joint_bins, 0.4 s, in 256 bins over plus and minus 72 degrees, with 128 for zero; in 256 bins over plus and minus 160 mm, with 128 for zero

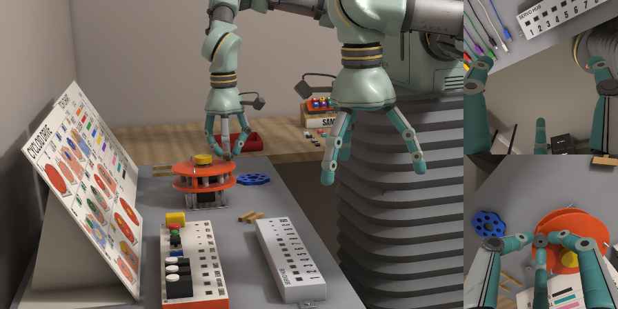R joints 109 20 -121 104 -98 74 -141, 473 -83 109, 0 0 -100, 96 28 0, 24, tips 0 -20 146, 17 10 146, -17 10 145. L joints 118 83 -106 104 -128 125 -113, 378 509 209, 0 0 -100, 0 -100 0, 142, tips 0 82 147, 71 -41 147, -71 -41 147. Torso joints 323. Base. Camera 780 1525 494, -19 -95 -23, -98 21 -6

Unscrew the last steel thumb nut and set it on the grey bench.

126 129 131 128 124 131 218 54 128 125 128 129 129 129 127 128 129 128 128 128 128 128 128 128 255 128 128 128 128 128 128 128 128 128 128 128 128 128
